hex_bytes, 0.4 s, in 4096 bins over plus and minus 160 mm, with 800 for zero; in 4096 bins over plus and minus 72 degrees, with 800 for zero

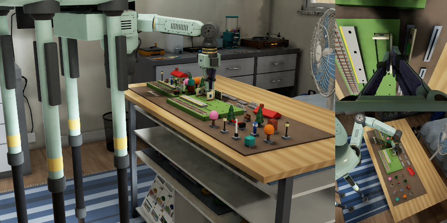R 179 405 1709, 0 100 0, 88 0 47, 3. Base. Camera 478, 0 29 96, 100 0 0

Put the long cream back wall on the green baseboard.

7FD801834800800800FFE800800800
